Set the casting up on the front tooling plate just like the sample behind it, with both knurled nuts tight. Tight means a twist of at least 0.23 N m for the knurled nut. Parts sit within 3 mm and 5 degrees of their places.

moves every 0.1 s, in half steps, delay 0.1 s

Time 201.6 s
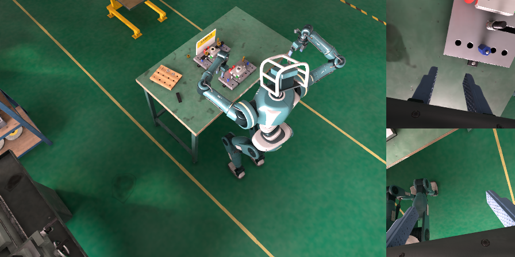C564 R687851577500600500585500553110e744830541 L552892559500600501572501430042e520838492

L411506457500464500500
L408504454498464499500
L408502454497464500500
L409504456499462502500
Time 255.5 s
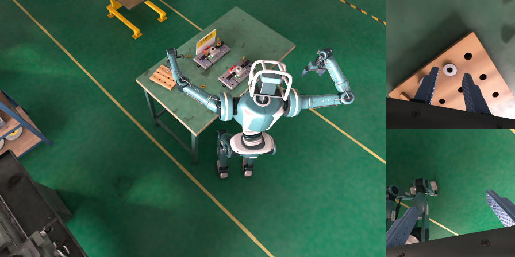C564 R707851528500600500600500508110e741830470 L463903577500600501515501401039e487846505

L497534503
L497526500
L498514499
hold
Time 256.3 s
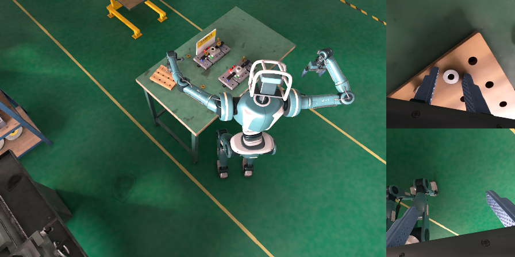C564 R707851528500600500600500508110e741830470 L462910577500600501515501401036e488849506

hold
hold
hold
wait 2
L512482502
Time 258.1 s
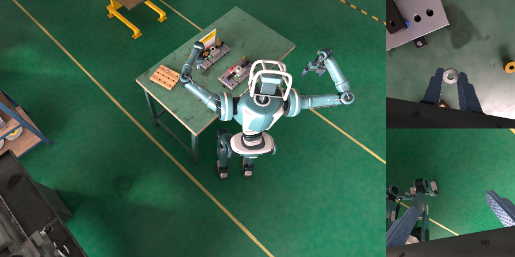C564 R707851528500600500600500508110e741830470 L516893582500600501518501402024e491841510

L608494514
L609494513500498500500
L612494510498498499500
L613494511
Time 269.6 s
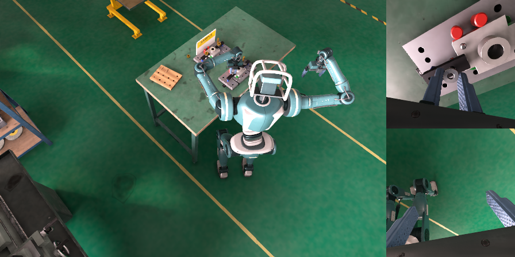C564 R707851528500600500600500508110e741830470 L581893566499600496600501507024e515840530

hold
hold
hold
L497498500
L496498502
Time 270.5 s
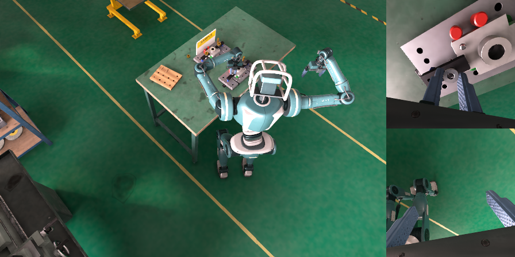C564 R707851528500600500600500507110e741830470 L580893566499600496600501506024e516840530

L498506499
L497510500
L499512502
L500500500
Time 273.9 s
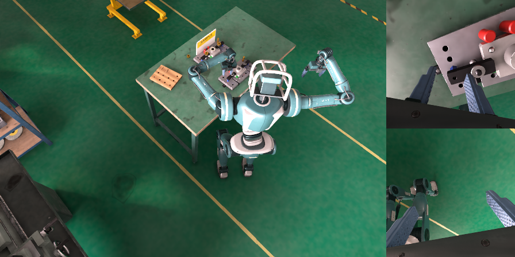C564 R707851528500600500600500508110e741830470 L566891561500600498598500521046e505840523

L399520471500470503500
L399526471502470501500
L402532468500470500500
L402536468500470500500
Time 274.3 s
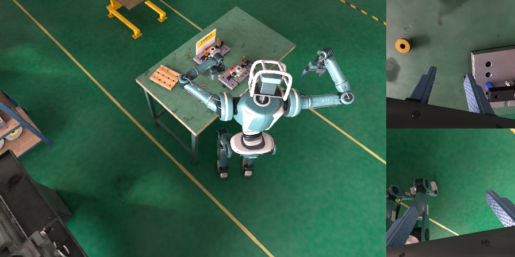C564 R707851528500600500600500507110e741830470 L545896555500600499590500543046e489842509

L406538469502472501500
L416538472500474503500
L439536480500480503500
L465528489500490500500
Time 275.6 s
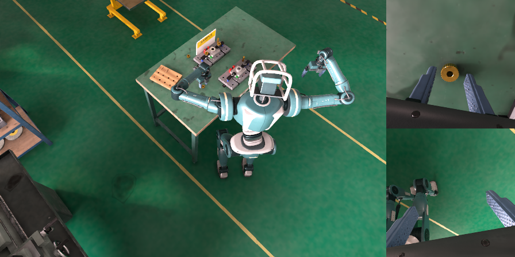C564 R707851528500600500600500507110e741830470 L524910548500600500578500562046e478846489

L500516500
L500506500
hold
L500500500500500500460
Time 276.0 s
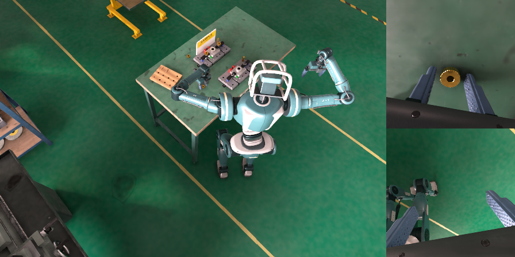C564 R707851528500600500600500508110e741830470 L524913548500600500578500562046e478848489

L500500500500500500460
L500500500500500500460
L500500500500500500465
hold
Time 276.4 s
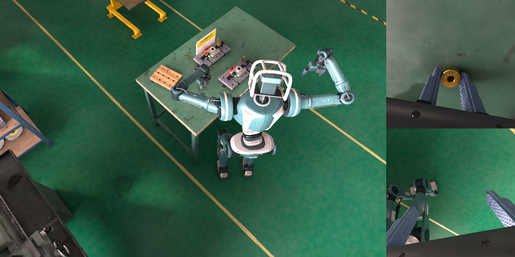C564 R707851528500600500600500508110e741830470 L524913548500600500578500562030e478848489

hold
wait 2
L510480503500498500500
L523460506500494500500
L550444515500484500500
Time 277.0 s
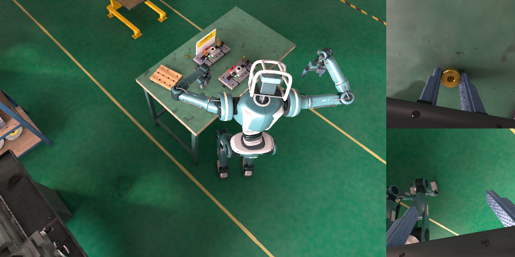C564 R707851528500600500600500508110e741830470 L525911548500600500578500563029e478847489

L572438523500478500500
L585440526500474500500
L589446527500472500500
L593454528500470500500e555474577
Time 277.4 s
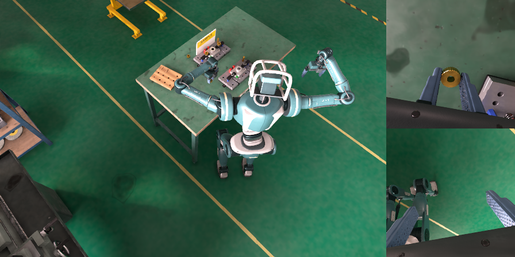C564 R707851528500600500600500508110e741830470 L540899553499600500566500575029e483844500

L601460532500468500500
L602468533500466500500
L607476534500466500500
L605480533501468498500
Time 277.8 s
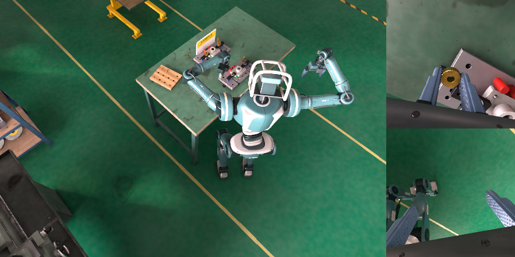C564 R707851528500600500600500507110e741831470 L561891559499600499547501588029e496840516

L599484531501470498500
L576502524501476498500
L547522516500484500500
L518522507
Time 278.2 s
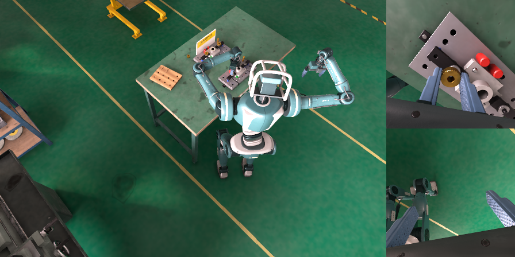C564 R707851528500600500600500507110e741831470 L580890565499600499529501596029e513838528

L506508502
L500500500
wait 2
L499500502
L497502503
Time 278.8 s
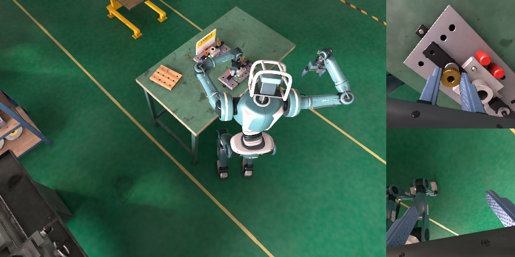C564 R707851528500600500600500508110e741831470 L581892566499600499527501596029e515839530

hold
L499502502
L499502502
L499504502
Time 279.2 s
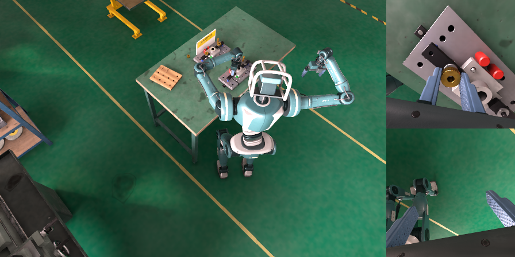C564 R707851528500600500600500508110e741831470 L581892566499600499527501596029e515840530

L500506500
L500506500
L500506500
hold
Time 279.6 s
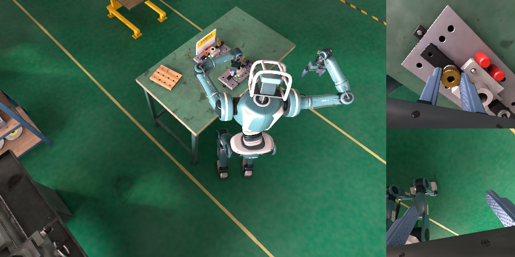C564 R707851528500600500600500508110e741831470 L581893566500600499527501596029e515840530

L500504500
hold
hold
L500500500
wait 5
L500500500500544500500
L500500500500590500500
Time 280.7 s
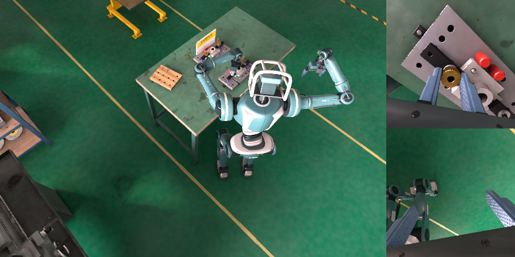C564 R707851528500600500600500508110e741831470 L581893566499600499530501595029e515840530

L497500500500610500500
L497500500500612500500
L497500500500612500500
L499500502500612500500
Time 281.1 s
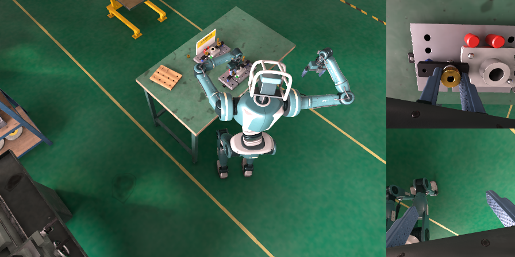C564 R707851528500600500600500507110e741831470 L581893566500600500589500546029e515841530

L499500502500612500500
L499500502502614501500
L499500502502612501500
L499500502502612501500
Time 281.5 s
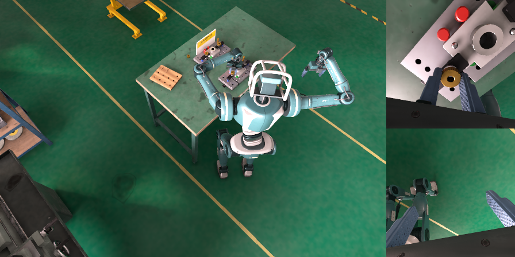C564 R707851528500600500600500508110e741831470 L580893566500600500594500466029e515842529

L499500502502612501500
L499500502502612501500
L499500502502612501500e500496500
L499500502502614501500
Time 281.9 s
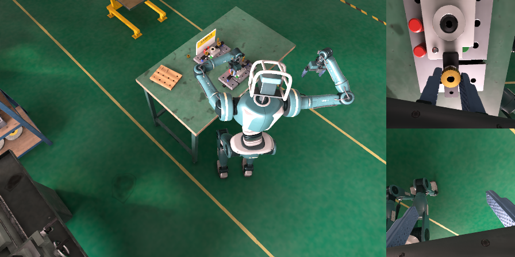C564 R707851528500600500600500507110e741831470 L580893566501600500540500408029e515843530

L500500503502612501500
L500500503502612501500
L500500503502612501500
L500500503502614501500
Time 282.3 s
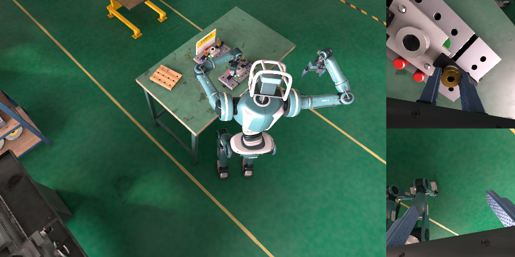C564 R707851528500600500600500508110e741831470 L580893567500600500461500408029e515843530

L500500503501612498500
L502502501501612498500
L502502501501612498500
L503502500502612501500
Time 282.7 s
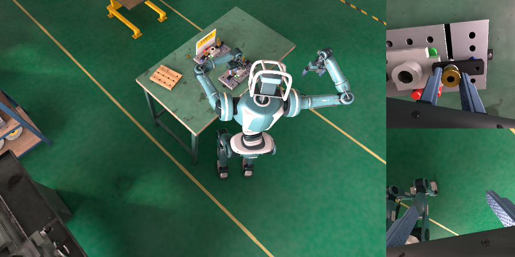C564 R707851528500600500600500508110e741831470 L580893567501600500406501465029e515844530

L502502501500612500500
L500502500500612500500
L500502500500612500500
L500502500500604500500e498494499
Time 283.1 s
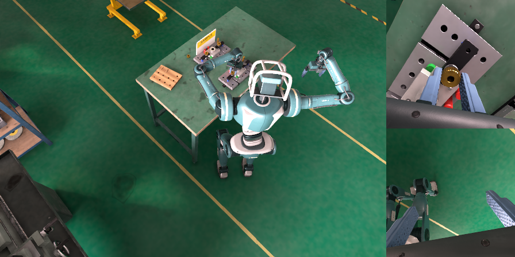C564 R707851528500600500600500507110e741831470 L581894567500600499411501545029e515844530

L500502500500568500500
hold
hold
hold
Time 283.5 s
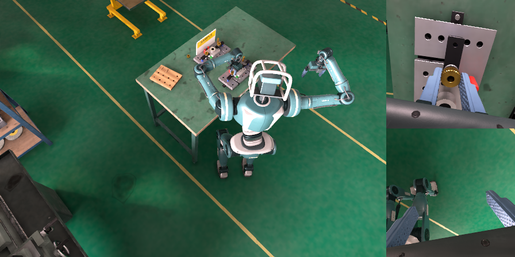C564 R707851528500600500600500507110e741831470 L581894567500600499435501576029e515843530

L500502500500456500515
L500502500500414500508
L500502500500394500500
L500500500500394500500
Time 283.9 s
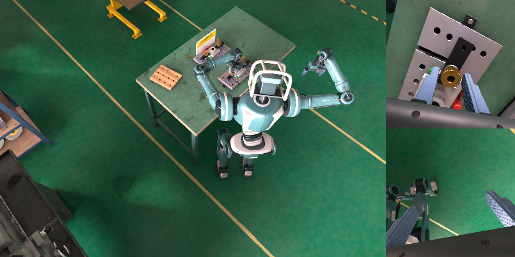C564 R707851528500600500600500508110e741831470 L581894567500600499411501545037e515843530

L498500499500392500500
L497498500500392500500
L499498502500394500500
L500500500500392500500
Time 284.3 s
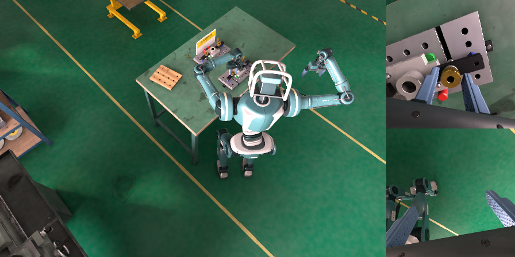C564 R707851528500600500600500508110e741831470 L580894567501600500405501469037e515844530

L500500500500392500500
L500500500500392500500
L500500500500394500500e498492499
L500500500500392500500
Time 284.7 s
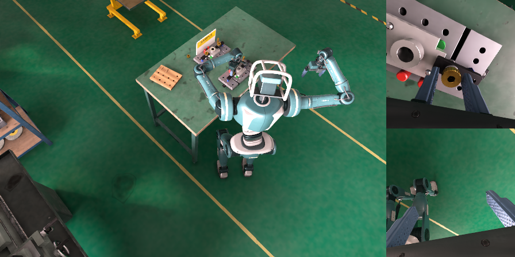C564 R707851528500600500600500508110e741831470 L580894567501600500454501411037e515844530

L500500500500392500500
L500500500500392500500
L500500500500392500500
L500500500500392500500
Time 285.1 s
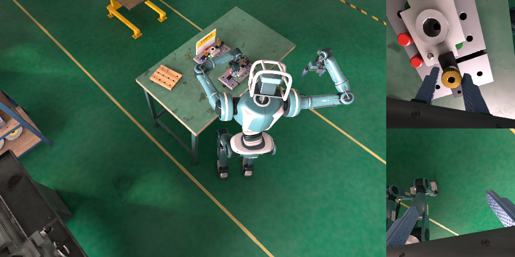C564 R707851528500600500600500507110e741831470 L580894566500600500530500405037e515843530

L500498500500394500500
L500498500500394500500
L500500500500392500500
L500500500500392500500
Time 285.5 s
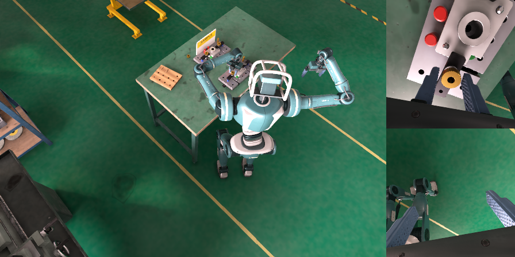C564 R707851528500600500600500508110e741831470 L580894566500600500588500453037e515843530

L500500500500392500500e498492499
L500500500500392500500
L500500500500394500500
L500502500499392502500
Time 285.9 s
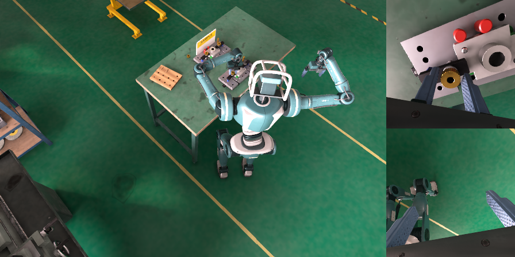C564 R707851528500600500600500508110e741831470 L580894566500600500596500529037e515842530

L500502500499392502500
L500500500500408500463
L500500500500480500500
L500498500500558500500
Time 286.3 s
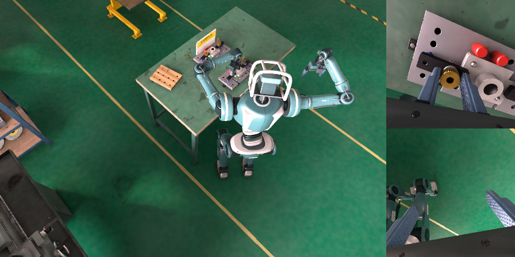C564 R707851528500600500600500508110e741831470 L580894566500600500556501583029e515841530

L500500500500600500500
L498500499500608500500
L498500499500608500500
L500500500500608500500
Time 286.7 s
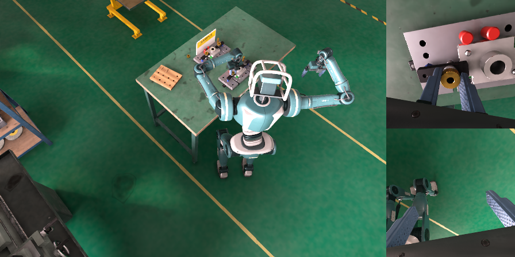C564 R707851528500600500600500507110e741831470 L581894566500600500596500528029e515842530

L498500499500606500500
L498500499500608500500e498492499
L497500500500608500500
L499500502500608503500
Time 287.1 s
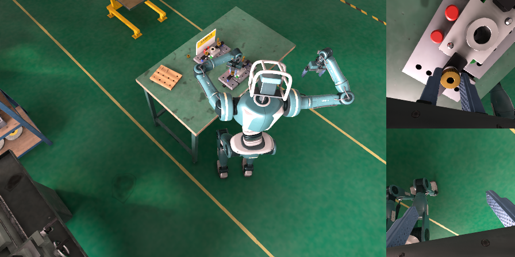C564 R707851528500600500600500508110e741831470 L580894566501600500588500452029e515842529

L499500502500606503500
L499500502502608501500
L497500500502606501500
L497500500502606501500
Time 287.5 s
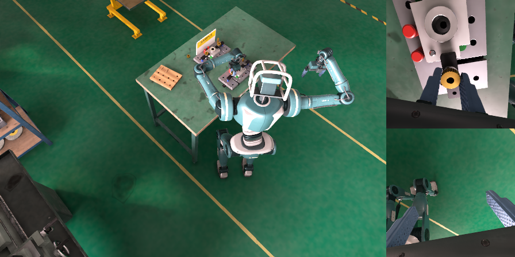C564 R707851528500600500600500508110e741831470 L580894566500600500529500404029e515842530

L497500503502608501500
L497500503500606500500
L499500502500608500500
L499500502502608501500
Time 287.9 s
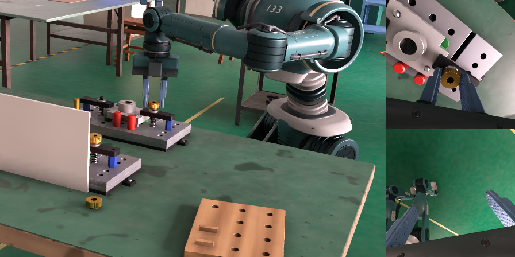C519 R473571750500600500455500590110e514551803 L485615618500600501600500490029e544564571

L499500498498606501500
L499500498498608501500
L499500498500606500500
L500500500498606501500
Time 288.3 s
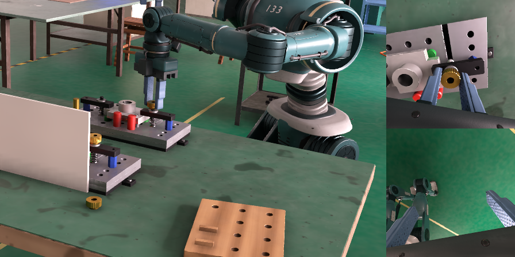C519 R473571750500600500455500590110e514551803 L485615618500600501563501423029e544564571

L500500500498608501500
L500500500497608499500
L500500500499608498500
L500500500500600500500
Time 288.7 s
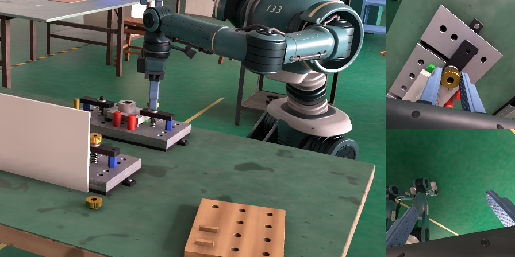C519 R473571750500600500455500590110e514551803 L485615618500600501491501400029e544565571

L500500500498564501500
hold
hold
L499500498500500500500
